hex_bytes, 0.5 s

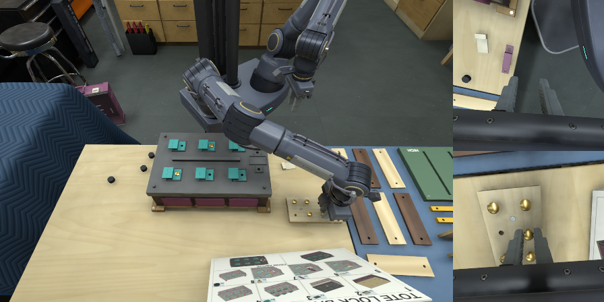R 317 725 277, 0 100 0, -2 0 -100, 14. L 236 568 621, 0 100 0, -15 0 99, 30. Base. Camera 770, -1 81 59, 100 1 0

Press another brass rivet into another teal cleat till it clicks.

69476050B800800800EA77FC801801800800800B94800800800
